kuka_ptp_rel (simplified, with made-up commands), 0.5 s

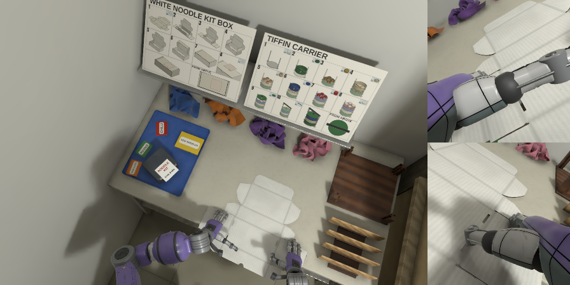R joints 47 29 -25 108 30 -85 26, 494 -154 806, -19 8 -98, 98 13 -18, 73, tips 76 62 94, 27 143 97, 5 158 96, -18 145 97. L joints 50 41 -40 120 27 -86 58, 455 150 814, -15 -12 -98, -98 -11 17, 96, tips 123 -4 33, 27 -143 97, 2 -152 104, -18 -145 98. Torso joints 421. Base. Camera 276 47 2332, 33 20 -92, 50 -86 -1

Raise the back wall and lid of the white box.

R: PTP_REL {A1 -0.03, A2 0.04, A3 0.04, A4 0.00, A5 0.05, A6 0.04, A7 -0.03}
R: GRIP(69.3)
R: SET_middle({middle_x -6.6, middle_y -4.9, middle_z 5.8})
L: PTP_REL {A1 0.38, A2 -0.02, A3 0.61, A4 -3.64, A5 0.85, A6 2.87, A7 -2.36}
L: SET_middle({middle_x 5.5, middle_y -3.8, middle_z -3.0})
